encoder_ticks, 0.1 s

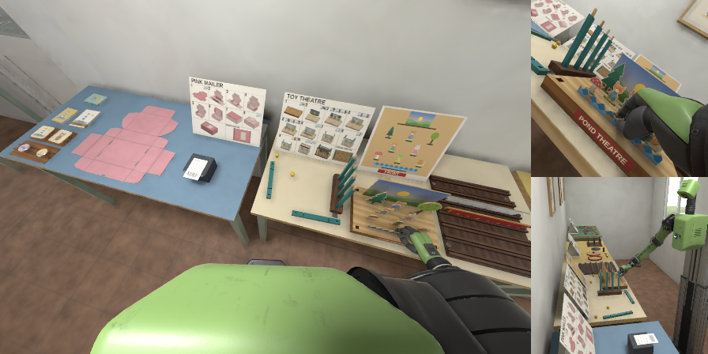R joints -31 50 57 35 48, 290 -545 845, 41 0 -91, 91 5 41, 0, tips 19 59 117, 21 72 127, 3 66 128, -9 33 67. Torso joints 855. Base. Camera 117 2 1594, 51 2 -86, 3 -100 0
1699,2614,2699,2449,2589,0,19,59,117,21,72,127,3,66,128,-9,33,67,855,0,0,2048

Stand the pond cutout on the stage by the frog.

1699,2614,2700,2447,2589,19,15,43,121,21,82,127,3,73,128,-9,33,67,855,0,0,2048
